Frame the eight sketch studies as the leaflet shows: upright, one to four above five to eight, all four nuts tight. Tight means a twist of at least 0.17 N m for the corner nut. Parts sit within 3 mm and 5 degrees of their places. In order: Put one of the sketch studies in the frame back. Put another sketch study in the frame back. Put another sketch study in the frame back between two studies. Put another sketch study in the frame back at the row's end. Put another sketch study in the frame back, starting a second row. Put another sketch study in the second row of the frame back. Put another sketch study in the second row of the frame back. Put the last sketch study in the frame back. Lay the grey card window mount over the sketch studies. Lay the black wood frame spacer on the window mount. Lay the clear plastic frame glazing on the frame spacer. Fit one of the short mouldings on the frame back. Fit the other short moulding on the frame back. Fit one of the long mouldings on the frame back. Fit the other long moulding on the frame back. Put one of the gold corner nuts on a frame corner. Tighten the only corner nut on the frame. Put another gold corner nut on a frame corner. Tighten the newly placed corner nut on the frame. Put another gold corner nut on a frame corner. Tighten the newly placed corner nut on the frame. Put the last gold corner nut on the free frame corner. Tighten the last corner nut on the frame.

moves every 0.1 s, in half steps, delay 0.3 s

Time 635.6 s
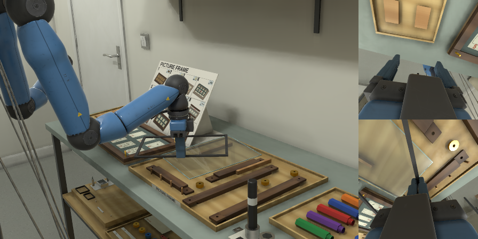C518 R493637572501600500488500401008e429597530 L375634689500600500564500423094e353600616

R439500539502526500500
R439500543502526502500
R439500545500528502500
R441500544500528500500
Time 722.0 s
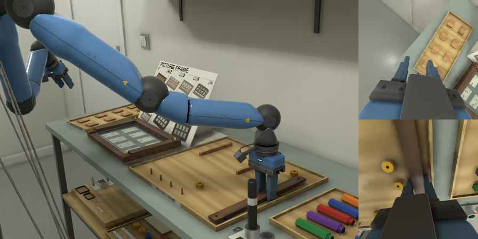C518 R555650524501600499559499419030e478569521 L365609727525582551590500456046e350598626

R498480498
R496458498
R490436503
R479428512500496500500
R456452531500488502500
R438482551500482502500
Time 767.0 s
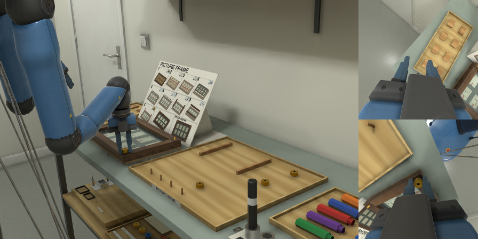C518 R445642601500600500402500479024e414599529 L365609727525582551590500456046e350598626

hold
hold
hold
hold
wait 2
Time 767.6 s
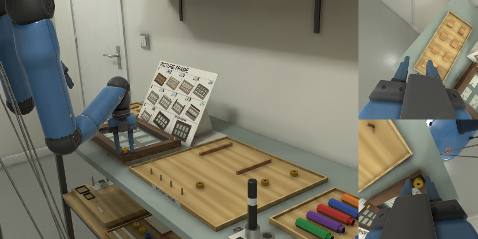C518 R445642601500600500402500480038e414599529 L365609727525582551590500456046e350598626

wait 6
R500500500500494500500
R500500500500472500500
R500498500500450500500
R500498498500442500500
R500500498500440500500
R500500498500440500500
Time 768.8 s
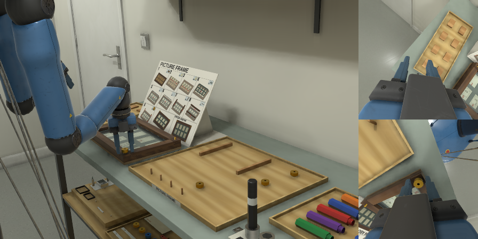C518 R445642601500600500405500470038e414599529 L365609727525582551590500456046e350598626

R500500500500440498500
R500500500500440498500
R500500500500440500500
R500500500500440500500
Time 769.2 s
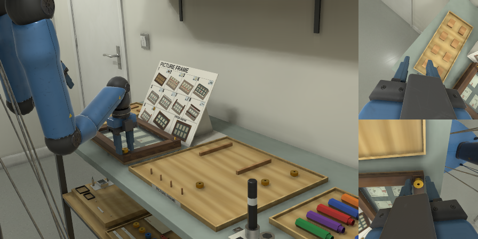C518 R445642601500600500428501431038e414599528 L365609727525582551590500456046e350598626

R500500500500440500500
R500498500500440500500
R500498500500442500500
R500500500500440500500
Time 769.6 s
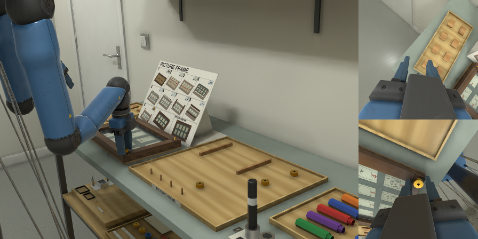C518 R445642601501600501467501406038e414599528 L365609727525582551590500456046e350598626

R500500500500440498500
R500500500500440498500
R500500500500440500500
R500500500500440500500
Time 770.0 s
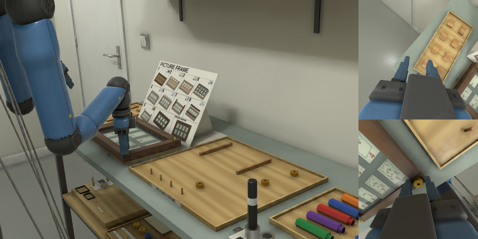C518 R445642601501600501513501401038e414599528 L365609727525582551590500456046e350598626

R500498500500442500500
R500498498498442500500
R500500498500440498500
R500500500500440498500
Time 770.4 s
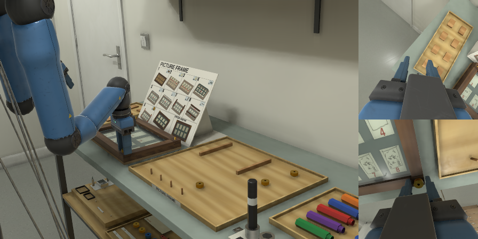C518 R445642601501600502556501417038e414599528 L365609727525582551590500456046e350598626

R500500500500440500500
R500500500500440500500
R500500500500440500500
R500500500500440500500
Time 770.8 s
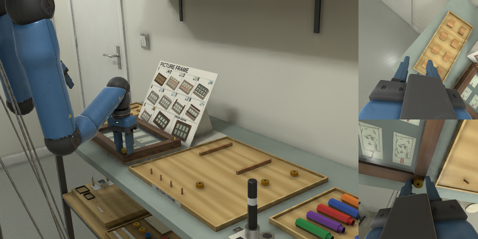C518 R445642601501600501587500451038e414599528 L365609727525582551590500456046e350598626

R500498500500440498500
R500498500500446498500
R498500500500470500500
hold
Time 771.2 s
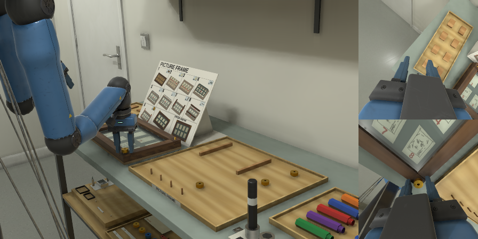C518 R445642601500600502600500495038e414599528 L365609727525582551590500456046e350598626

R500500498
R502500498500500500500
hold
hold
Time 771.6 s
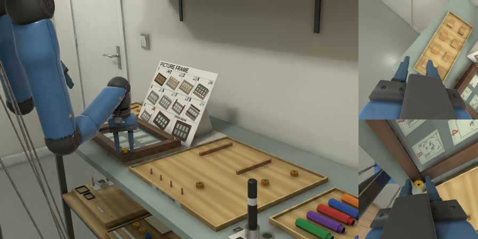C518 R445642601500600502598500520038e414599528 L365609727525582551590500456046e350598626

hold
R500498500500500500493
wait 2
R500500500500500500504
R500500500500500500504
R500500500500500500504
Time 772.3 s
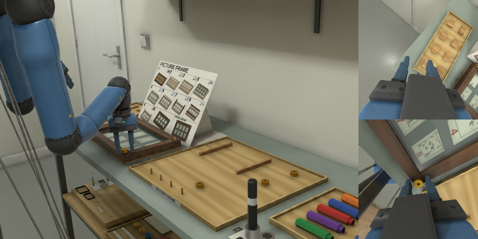C518 R445642601500600502598500521038e414599528 L365609727525582551590500456046e350598626

hold
R500500500500500500504
R500500500500500500504
R500500500500500500504
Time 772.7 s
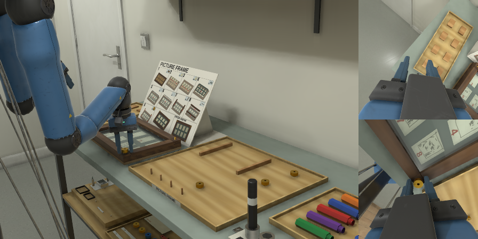C518 R445642601500600502598500521032e414599528 L365609727525582551590500456046e350598626

hold
hold
R500498500500500500504
hold
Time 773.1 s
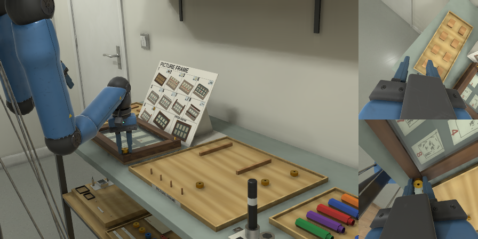C518 R445642601500600502598500521024e414599528 L365609727525582551590500456046e350598626

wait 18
R500498500500508500500
R500500500500536500500
R500500500500564500500
R500500500500576500500
R500500500500578500500
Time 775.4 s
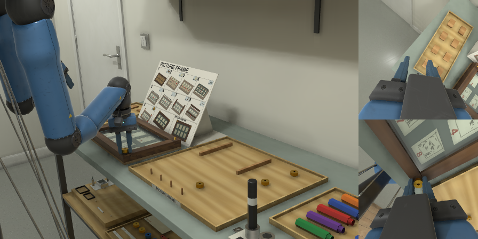C518 R445642601500600502598500518024e414599528 L365609727525582551590500456046e350598626

R500500500500578500500
R500500500500576502500
R500500500500576502500
R500500500500578500500
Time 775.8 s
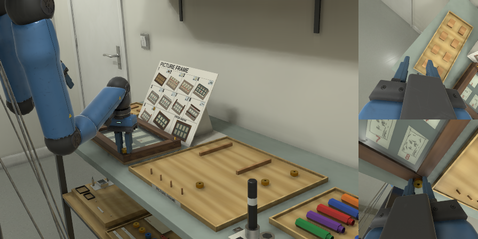C518 R445642601501600501594500465024e414599528 L365609727525582551590500456046e350598626

R500500500500578500500
R500500500500578502500
R500500500502578502500
R500500500502576500500
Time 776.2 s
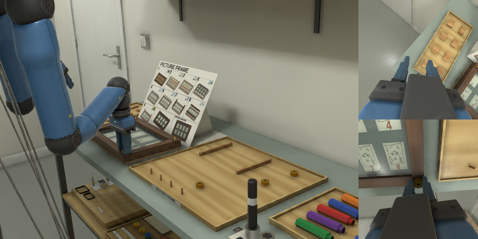C518 R445642601501600501557500418024e414599528 L365609727525582551590500456046e350598626

R500500500500576500500
R500498500500578500500
R500498500500578500500
R500498500500576502500
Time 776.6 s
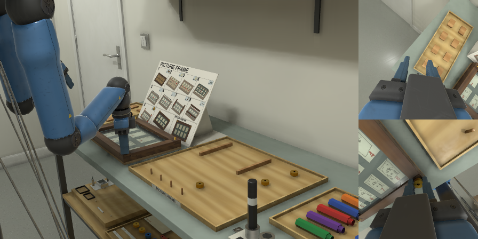C518 R445642601501600501502501400024e414599528 L365609727525582551590500456046e350598626

R500500500502578500500
R500500500500578500500
R500498500500576500500
R500498500500578500500
